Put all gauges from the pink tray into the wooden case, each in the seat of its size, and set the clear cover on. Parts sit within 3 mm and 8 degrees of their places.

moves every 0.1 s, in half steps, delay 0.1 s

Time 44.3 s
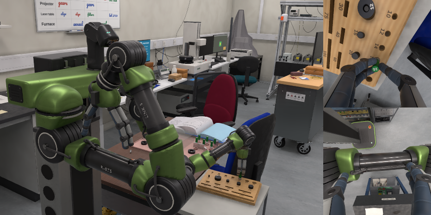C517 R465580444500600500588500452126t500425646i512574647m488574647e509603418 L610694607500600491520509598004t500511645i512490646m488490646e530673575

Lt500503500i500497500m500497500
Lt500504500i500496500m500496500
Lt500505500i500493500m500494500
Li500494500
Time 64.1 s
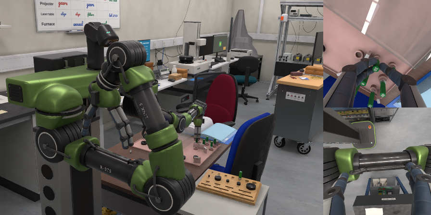C517 R465580444500600500588500452126t500425646i512574647m488574647e509604418 L566695721499599489507511599004t500512645i512492646m488489646e522638635

L497476500i500507497
L497472500
L496470499
L497476497m500509497
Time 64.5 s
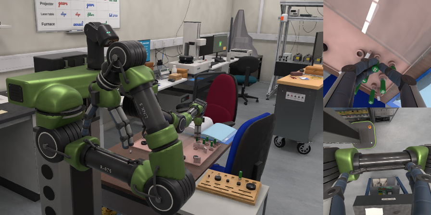C517 R465580444500600500588500452126t500425646i512574647m488574647e508604418 L566692721499599490507510599003t500511644i512492646m488489646e522638635

hold
hold
hold
hold
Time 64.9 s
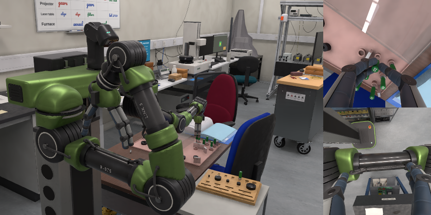C517 R465580444500600500588500452126t500425646i512574647m488574647e508604418 L566690721499599490507510599003t500511644i512492646m488489646e522638635

L500480489
L502464474
L508454445501504499500
L512456413499506499500
L517468385499508499500
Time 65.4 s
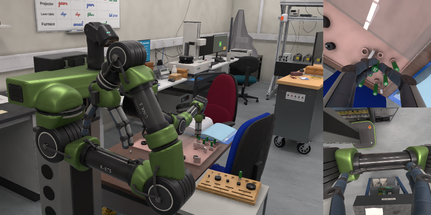C517 R465580444500600500588500452126t500425646i512574647m488574647e508604418 L567685716499600490508510599003t500511644i512492646m488489646e522645630

L521478369499508499500
L522488359499508499500
L522494356499508499500
L522496356499508499500
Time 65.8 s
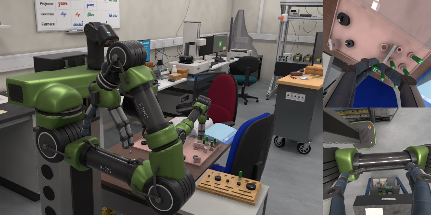C517 R465580444500600500588500452126t500425646i512574647m488574647e509604418 L571682696500600490512510599003t500511644i512492646m488489646e521658618

L522498356497508500500
L523498355497508500500
L523498355497508500500
L523498355499508499500
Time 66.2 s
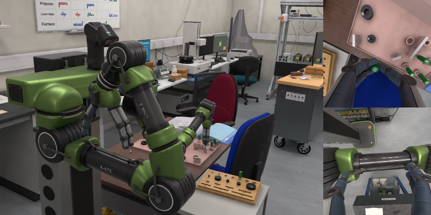C517 R465580444500600500588500452126t500425646i512574647m488574647e509604418 L575682671500600490517510598003t500511644i512492646m488489646e521667605

L523498355499510499500
L523500355497510497500
L523500358496508499500
L523500358497508500500
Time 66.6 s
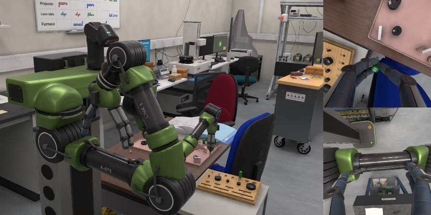C517 R465580444500600500588500452126t500425646i512574647m488574647e509604418 L579682651501600490522510597003t500511644i512492646m488489646e519673593

L523502358499508499500
L522508365499508499500
L518516378499508499500
L514526406
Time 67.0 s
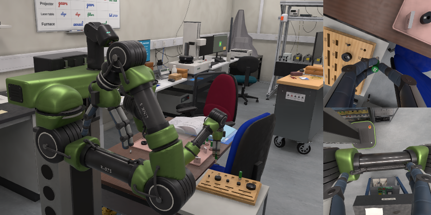C517 R465580444500600500588500452126t500425646i512574647m488574647e509603418 L583683630501599490526510596003t500511644i512492646m488489646e518677583

L509532435497504500500
L504526463
hold
hold
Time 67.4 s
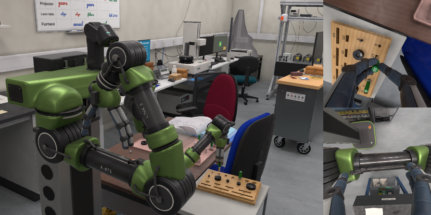C517 R465580444500600500588500452126t500425646i512574647m488574647e509603418 L585687619500599489528511595003t500511644i512492646m488489646e515679579

hold
hold
L497506500
L497512500500500497500
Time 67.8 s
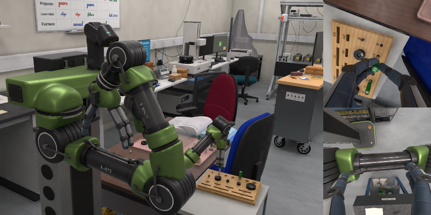C517 R465580444500600500588500452126t500425646i512574647m488574647e509603418 L585688619500599488528511595003t500511644i512492646m488489646e515679579

L497516500
L497516500t500492497i500506498m500510496
L497516500
L497516500
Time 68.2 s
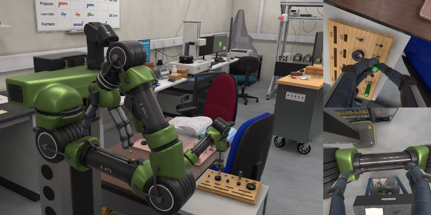C517 R465580444500600500588500452126t500425646i512574647m488574647e509603418 L585691619501599488528511595003t500511645i512492646m488489646e513680578

L497518500
L497518500
hold
hold
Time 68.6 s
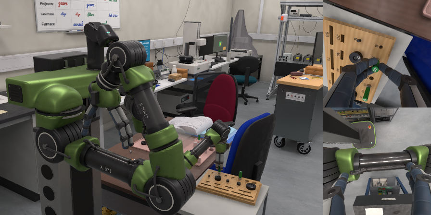C517 R465580444500600500588500452126t500425646i512574647m488574647e509603418 L585694619501599488528511595003t500511645i512492646m488490646e512681577

L499500499
hold
hold
Lt500496498i500503499m500505498
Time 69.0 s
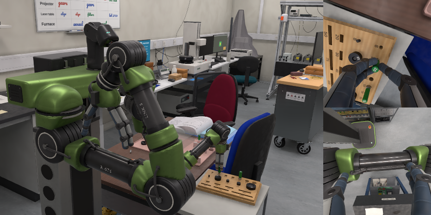C517 R465580444500600500588500452126t500425646i512574647m488574647e509603418 L585694619501599488528511595003t500511645i512492646m488490646e512681577

Lt500501500i500501500m500501500
Lt500501500i500498500m500498500
Lt500502500i500497500m500497500
Lt500503500i500496500m500496500
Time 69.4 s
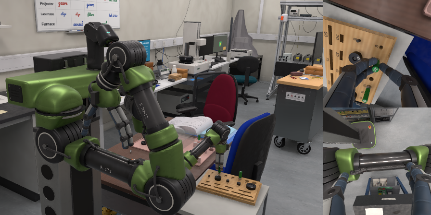C517 R465580444500600500588500452126t500425646i512574647m488574647e509603418 L585694619501599488528511595007t500513645i512491646m488487647e512681577

Lt500506500i500491500m500494500
Li500491500
Li500494500m500497500
Li500498500
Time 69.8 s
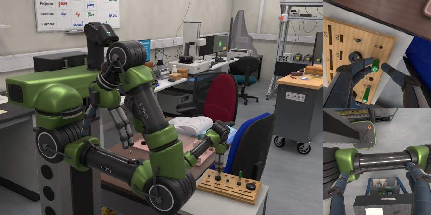C517 R465580444500600500588500452126t500425646i512574647m488574647e509603418 L585694619501599488528511595020t500519645i512482646m488482647e512681577

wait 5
L497484500
L497460500
L498432511
L495410531
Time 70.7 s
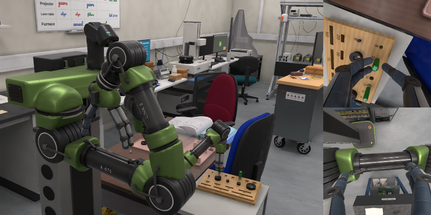C517 R465580444500600500588500452126t500425646i512574647m488574647e509603418 L585691619502599488528511595020t500519645i512482646m488482647e514680578

L492406564501500501500t500503501i500497500m500497500
L491416595
L487436622
L487456638500498503500t500501500
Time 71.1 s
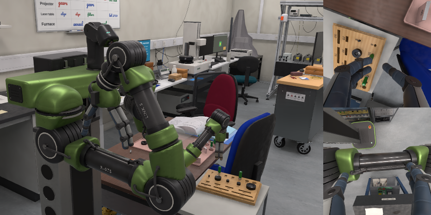C517 R465580444500600500588500452126t500425646i512574647m488574647e509603418 L584678629501599489528510595025t500521646i512480646m488480647e522674587

L484472646
L484484649
L486490651501498501500
L486494651
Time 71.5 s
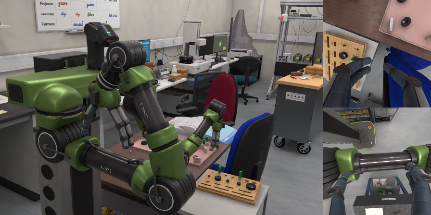C517 R465580444500600500588500452126t500425646i512574647m488574647e509603418 L582674652500599488527511596026t500522646i512479646m488479647e525668600

L486496651
L486498651503498500500
L486498651504498501500
L486500651
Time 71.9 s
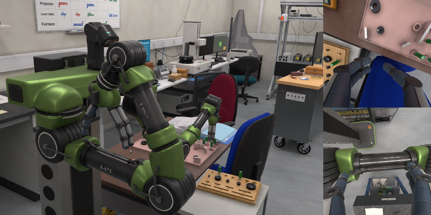C517 R465580444500600500588500452126t500425646i512574647m488574647e509604418 L581673676499599488526512596026t500522646i512479646m488479647e526659613

L486502651
L486510651503498500500
L487524641
L487546622503498500500
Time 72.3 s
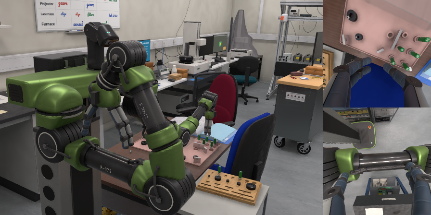C517 R465580444500600500588500452126t500425646i512574647m488574647e509604418 L578674700498599489525511596026t500522646i512479646m488479647e527646626

L490562589503498500500
L495570553
L497560524
L499538507
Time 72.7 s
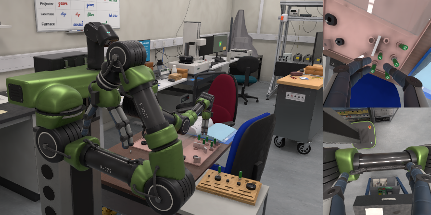C517 R465580444500600500588500452126t500425646i512574647m488574647e508604418 L577684714497599489524512596026t500522646i512479646m488479647e527638632

hold
L499506499
hold
hold
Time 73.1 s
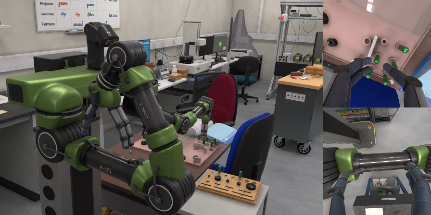C517 R465580444500600500588500452126t500425646i512574647m488574647e508604418 L577687714498599490524511596026t500522646i512479646m488479647e526639632

hold
L499518499
L499538499
L499546499
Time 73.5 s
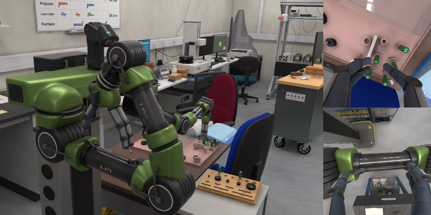C517 R465580444500600500588500452126t500425646i512574647m488574647e509604418 L577690714498599490524510596026t500522646i512479646m488479647e526639631

L496542499
L496526499
hold
hold
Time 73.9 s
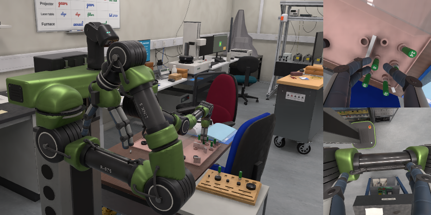C517 R465580444500600500588500452126t500425646i512574647m488574647e508604418 L577695714498599490524510596026t500522646i512479646m488479647e526640631

Lt500495500i500504500m500505500
L499498499i500505500
Lt500494500m500506500
Lt500494500i500505500m500506500
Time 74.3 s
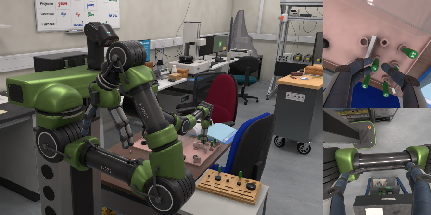C517 R465580444500600500588500452126t500425646i512574647m488574647e508604418 L577695714498599490524510596015t500516646i512484646m488484647e526640631

Lt500494500i500505500m500506500
Lt500494500i500505500m500506500
Lt500494500i500505500m500506500
Lt500499499i500501499m500502499
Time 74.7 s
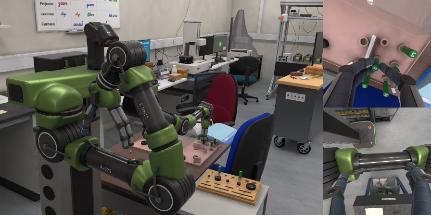C517 R465580444500600500588500452126t500425646i512574647m488574647e508604418 L577695714498599490524510596006t500511646i512487647m488489647e526640631

Lt500495497i500504498m500504498
Lt500491496i500507497m500506497
Lt500489495i500508497m500508497
L497494500
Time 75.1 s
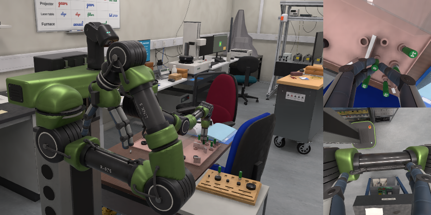C517 R465580444500600500588500452126t500425646i512574647m488574647e509604418 L577695714498599490524510596004t500510645i512488646m488490647e526640631

L497490500i500509497
L497484500m500507497
L499478499
L499472499
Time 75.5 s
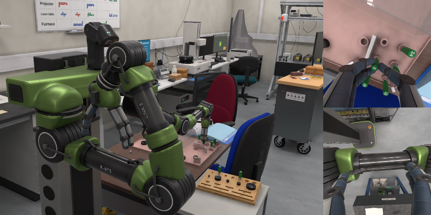C517 R465580444500600500588500452126t500425646i512574647m488574647e508604418 L577694714498599490524510596003t500509645i512488646m488491646e526639631

L499470499
L497476500
hold
hold
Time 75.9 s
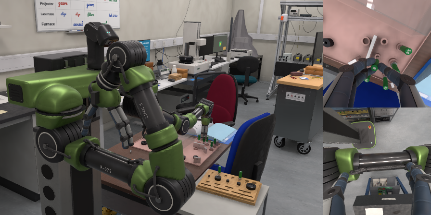C517 R465580444500600500588500452126t500425646i512574647m488574647e508604418 L577690715498599490524510596003t500509645i512488646m488491646e526639631

hold
hold
L497474497
L497452492
L498444458
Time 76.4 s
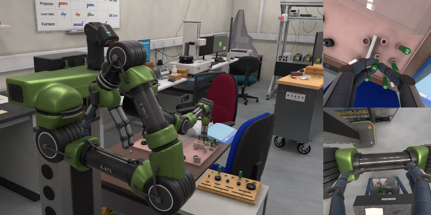C517 R465580444500600500588500452126t500425646i512574647m488574647e508604418 L577689715498599490524510596003t500509645i512488646m488491646e526639631

L497454418
L496472381499502501500
L495484361
L496492352
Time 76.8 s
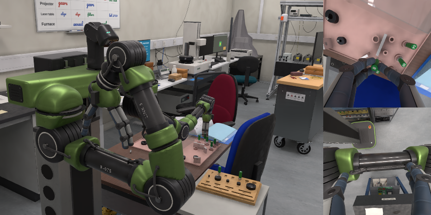C517 R465580444500600500588500452126t500425646i512574647m488574647e509604418 L577682700498600491525510596003t500509645i512488646m488491646e525651622

L496496349497502500500i500510496
L495498347
L495498347496502502500
L495498347496502502500
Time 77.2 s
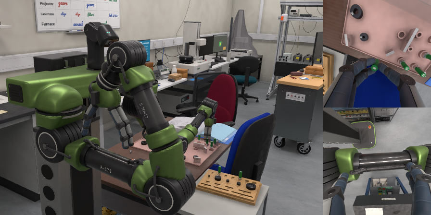C517 R465580444500600500588500452126t500425646i512574647m488574647e509604418 L577681676498600490526510596003t500509645i512488646m488491646e522664608

L496498349
L496498349496502502500
L496500349
L496500349
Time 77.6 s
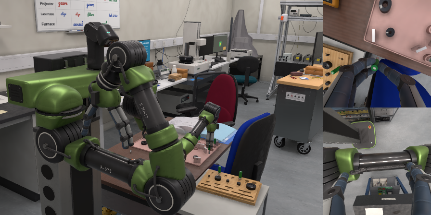C517 R465580444500600500588500452126t500425646i512574647m488574647e509604418 L577681653497599489527511596003t500509645i512488646m488491646e520672596

L496500349497502500500
L498500356497502500500
L497506371
L498524408
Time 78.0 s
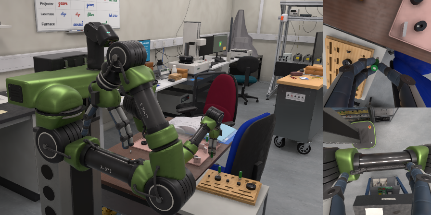C517 R465580444500600500588500452126t500425646i512574647m488574647e509603418 L577681632497599489528512595003t500509645i512488646m488491646e516678584

L497540448
L496536477
hold
hold
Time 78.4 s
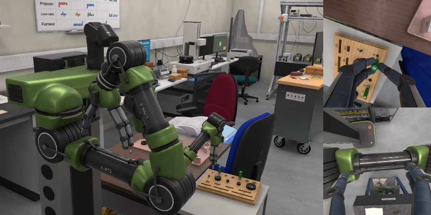C517 R465580444500600500588500452126t500425646i512574647m488574647e509603418 L577687623497599488528512595003t500509645i512488646m488491646e513680580

hold
Lt500492497
hold
L497500500
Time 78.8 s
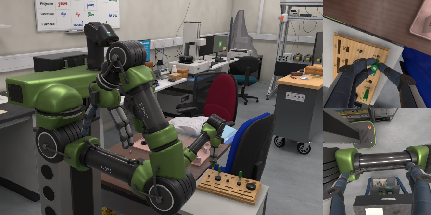C517 R465580444500600500588500452126t500425646i512574647m488574647e509603418 L577687623497599488528513595003t500510645i512488646m488491646e512680580

L499506501499502501500
L499512501
L499516501
L499516499
